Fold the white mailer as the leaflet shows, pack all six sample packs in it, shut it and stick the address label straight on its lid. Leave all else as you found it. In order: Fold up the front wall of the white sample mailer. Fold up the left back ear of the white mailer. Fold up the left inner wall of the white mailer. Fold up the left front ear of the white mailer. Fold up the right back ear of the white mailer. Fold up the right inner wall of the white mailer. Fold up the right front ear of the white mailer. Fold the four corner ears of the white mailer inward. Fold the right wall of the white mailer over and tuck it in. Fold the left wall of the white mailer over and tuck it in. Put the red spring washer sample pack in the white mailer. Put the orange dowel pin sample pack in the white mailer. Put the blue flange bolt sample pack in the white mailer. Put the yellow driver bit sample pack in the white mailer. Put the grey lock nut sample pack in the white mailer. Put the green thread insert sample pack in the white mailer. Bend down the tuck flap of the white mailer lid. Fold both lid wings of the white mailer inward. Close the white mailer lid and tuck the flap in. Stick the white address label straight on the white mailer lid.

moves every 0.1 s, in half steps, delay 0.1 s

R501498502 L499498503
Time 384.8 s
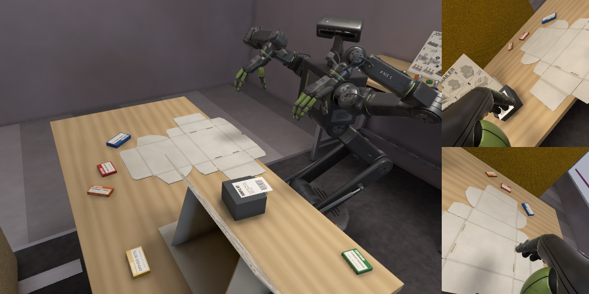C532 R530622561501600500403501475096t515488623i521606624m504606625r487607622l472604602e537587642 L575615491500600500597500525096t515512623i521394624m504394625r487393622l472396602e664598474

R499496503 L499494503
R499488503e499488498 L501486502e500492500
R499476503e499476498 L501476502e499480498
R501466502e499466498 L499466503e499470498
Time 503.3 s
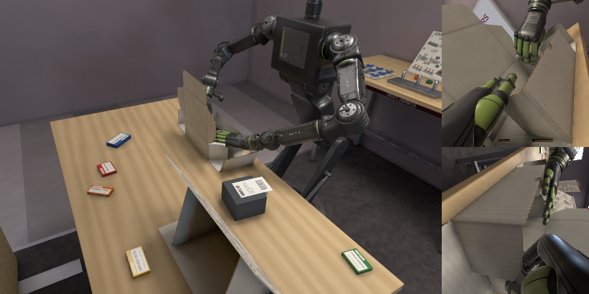C532 R469670568439572468546500411000t515540624i519552625m505552624r488553621l472550610e501614676 L506677522457588522576548456030t557397574i527357597m504346602r482355597l460377585e604609473

hold
L504512498495500502500
L506524495489498505500
Rr500498499 L510526493484488507500
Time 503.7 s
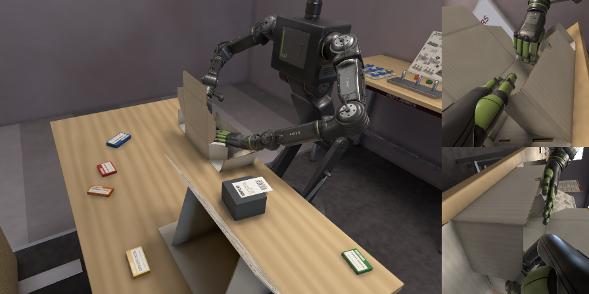C532 R469670568439572468546500411000t515540623i519552625m505552624r488553622l472550610e501614676 L505677522455587521575549455029t556396573i527357597m504346602r482355597l460377585e605611474

L514522492480476509500
L517522488480468509500
R500500500 L519524489485464507500
L521526493490462502500
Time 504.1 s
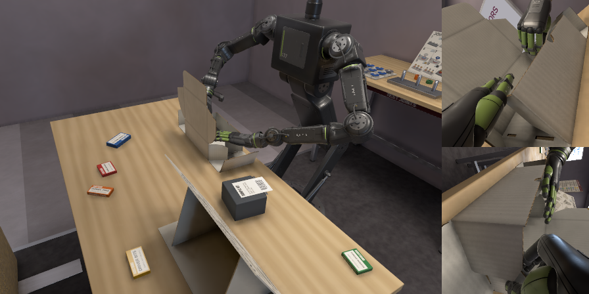C532 R469670568439572468546499411000t515540623i519552625m505552624r487553621l472550610e501614675 L506676519449586504581550468028t553394572i527357597m504346602r483355597l460377585e619626483

L523528496493462499500
L523528498495462498500
L523528498495462498500
L520528500493472499500
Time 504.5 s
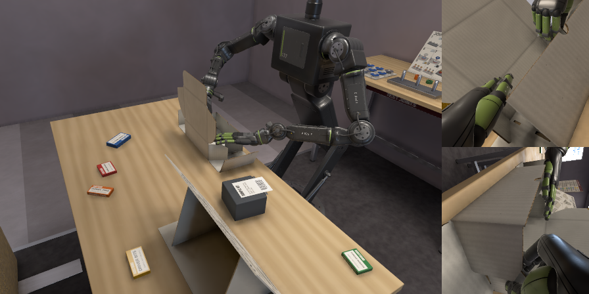C532 R469670568439572468546499411000t515540623i519552625m505552624r487552621l472550610e501614675 L509676518452587492588548493027t552394572i527357597m504346602r483355597l460377585e627639500

hold
hold
hold
hold
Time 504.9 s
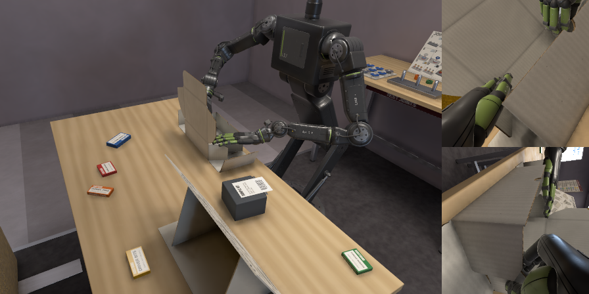C532 R469670568439572468546499411000t515540623i519552625m505552624r487553621l472550610e501614675 L511679518454588488588546497029t555395573i527357597m504346602r483353594l460377585e629641504

L502508499r499503504
Lr499502502
hold
Lr499501501
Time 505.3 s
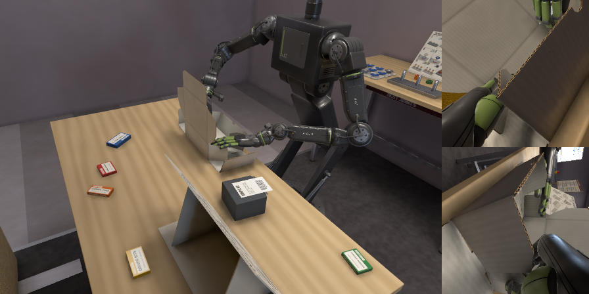C532 R469670568439572468546500411000t515540623i519552625m505552624r487553621l472550610e501614675 L511680518453587486588547496031t557397575i527357597m504346602r483356598l460377585e630642506

Lr499500500
Lr499499499l501501502
Ll503503505
Lr499498498l505503505
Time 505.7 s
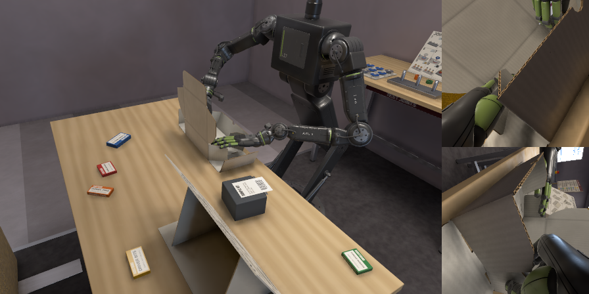C532 R469670568439572468546500411000t515540623i519552625m505552624r487553621l472550610e501614675 L511680518452587486588547496031t557397575i527357597m504346602r482355598l461378587e630642506

Lr500498498l504504505
Ll503507507
Rt505520492i500487495 Ll503507506
Lr499501501l502508507
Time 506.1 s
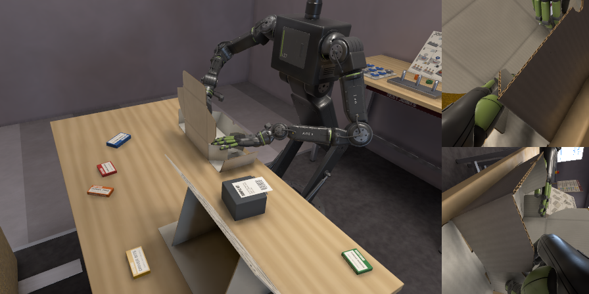C532 R469670568439572468546500411000t515540623i519552625m505552624r487553621l472550610e501614675 L511680518452587486588547496031t557397575i527357597m504346602r483354596l466386595e630642506

Lr498500499l501507505
Ll500506504
Lr497500499l501505504
Lr497501501l501504503
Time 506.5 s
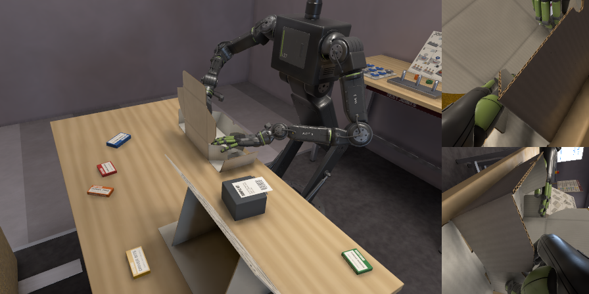C532 R469670568439572468546499411000t515539624i519552626m505552624r487553621l472550610e501614675 L511680518452587486588547495031t557397575i527357597m504346602r482354596l467394601e630642506

Lr497502502
Lr498503504l500503502
Lr498503504l500502501
R501502502 L502488499r499504505l500501500e499496494
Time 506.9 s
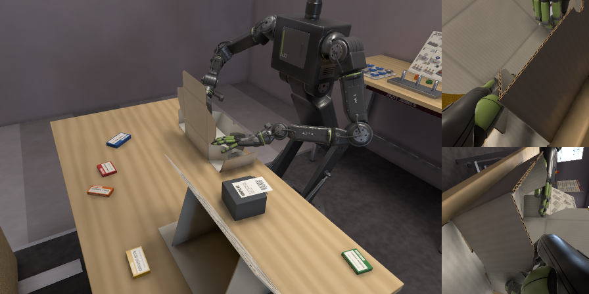C532 R469670568439572468546499411000t515539624i519552626m505552624r487553621l472550610e501614675 L511680518452587486588548495031t557397575i527357597m504346602r482355598l467398603e630642506

R503506501 L502476499503498501500r499503504l500497498e499492487
L498476501504506500500r499501501l500492495
L496486502504518498500r497497496l500493496
R500504500 L493494503504526498500r496494492l500493496
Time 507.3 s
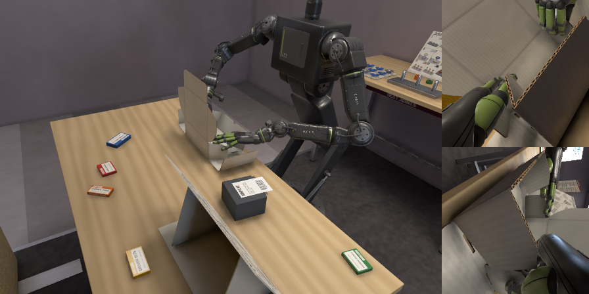C532 R470671568439572467546499411000t515539624i519552626m505552624r487552621l472550610e501615675 L510676518452587490588547491031t557397575i527357597m504346602r482358600l468394601e628638499

L493498503505530498500r499496495l500499499
L494498505504532498500r501499499l500502501
L492498506502532499500r502501502
L491498509502530499500
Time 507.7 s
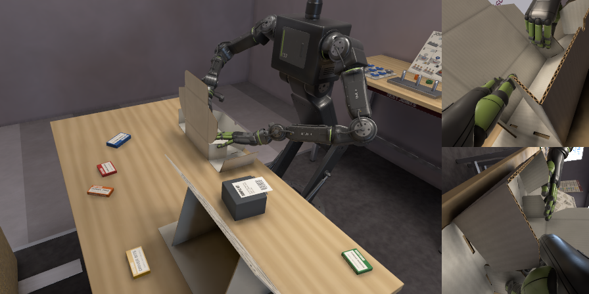C532 R470671568439572468546499411000t515539624i519552626m505552624r487552621l472550610e501615675 L509676520452588503584546471031t557397575i527357597m504346602r481354596l468398603e621627484

L490498511502528499500r501501501
L494486507500520500500l499495497
L502468499
L524446509498504496500l499495497
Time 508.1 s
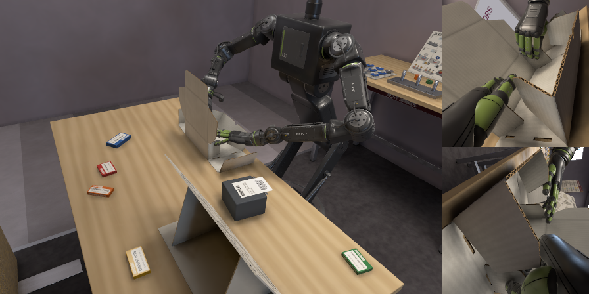C532 R470671568439572467546499411000t515539624i519552626m505552624r487552621l472550610e501615676 L507673521453588510579546460031t557397575i527357597m504346602r482355597l467396602e614616476

L551430521494506492500l499496497
L556434523494506492500l500499500
L544450519495504494500l500501501
L526472513
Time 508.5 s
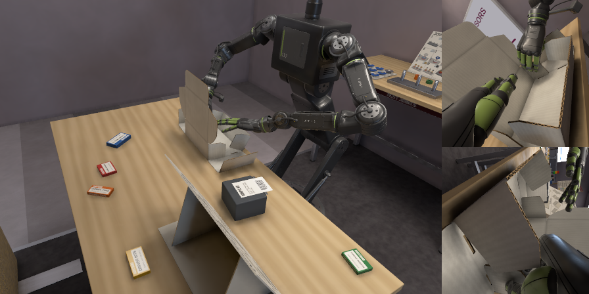C532 R470671568438572468546500411000t515539624i519552626m505552624r487552621l472550610e501615676 L518661525458590508580541455031t558397575i527357597m504346602r482355597l467394601e620608472

L509488505499502498500
hold
Rt505520492i501486494
L501498502
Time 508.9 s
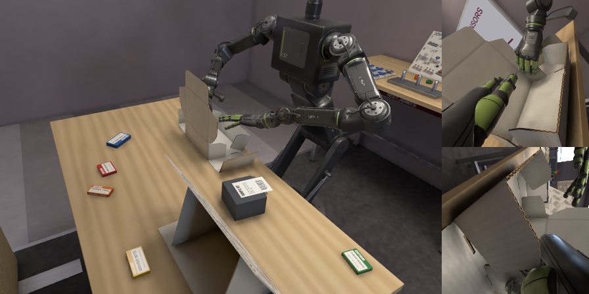C532 R470671568439572467546499411000t515539624i521552626m505552624r487552621l472550610e501615675 L519659525459591508580540454031t558397575i527357597m504346602r482355597l467395602e621606471

Ri499488495
Rt503521492i497491496
L499496503
Rt504520492i499488495
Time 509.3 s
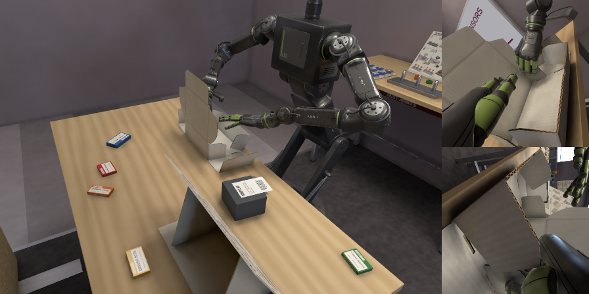C532 R470671568439572468546499411000t515540624i521552626m505552624r487552621l472550610e501615675 L519659525459591508580540454031t558397575i527357597m504346602r482355597l467395602e621606471

hold
hold
Lt498499500l495487489
Ll493484486
hold
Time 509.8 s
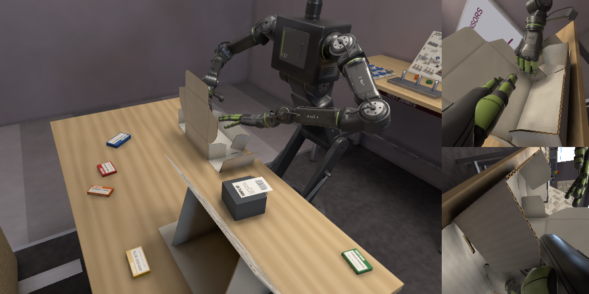C532 R469671568439572468546499411000t515540624i522552626m505552624r487552621l472550610e501615675 L519659525459591508580540454030t556397575i527357597m504346602r482355597l463386595e620606471

hold
Ll499496495
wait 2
Ll500497496
hold
L498508501501500502500
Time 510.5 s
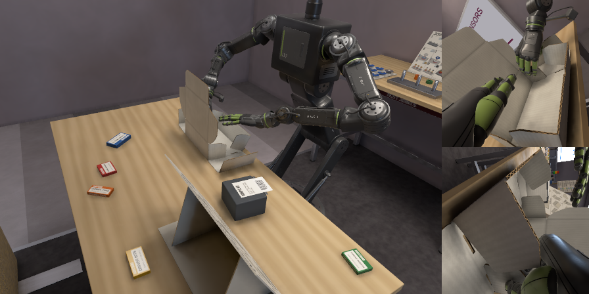C532 R469671568439572468546499411000t515540624i522552626m505552624r487552621l472550610e501615675 L519659525459591508580540454030t556396575i527357597m504346602r482355597l461381590e620606471

L492532501506500504500
L489554501509500505500
L494556501
L498546501
